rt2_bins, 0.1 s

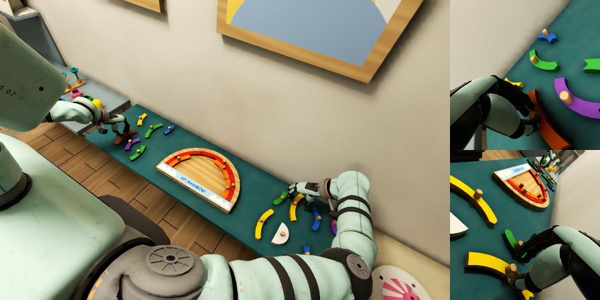R 531 -373 44, 0 0 -100, 9 100 0, 27, tips 13 20 105, 20 59 106, 5 59 105. L 415 367 31, 0 0 -100, -100 0 0, 14, tips 13 -26 105, 20 -54 105, 5 -52 106. Base. Camera 70 -300 707, 58 29 -76, 53 -85 8

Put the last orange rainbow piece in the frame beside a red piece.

0 128 128 128 128 128 128 171 128 128 128 128 128 128 128 128 128 128 128 127 128 128 128 238 128 127 128 128 129 128 128 129 128 128 128 128
